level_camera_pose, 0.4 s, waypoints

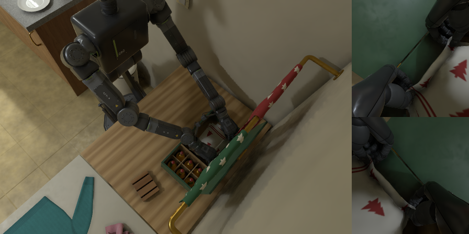R 271 1247 327, 25 94 -23, 87 -32 -38, 0, tips 15 45 122, 16 59 126, 5 57 125, -13 52 122, -27 54 109. L 379 1248 451, 25 94 -23, -47 33 82, 0, tips 16 -45 121, 19 -60 125, 3 -55 124, -13 -52 122, -28 -54 109. Base. Camera 2052, 6 91 41, 100 -7 0
R568812332525594477587468462000t500500500i500500500m500500500r500500500l500500500 L595812363525594477453533582000t500500500i500500500m500500500r500500500l500500500 B500500500

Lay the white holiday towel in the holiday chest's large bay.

R567811332526594477586467462000t501502498i504493497m500500499r500506500l499505500 L595812363525594477452533582000t500499498i501506498m501498500r500495499l500494500
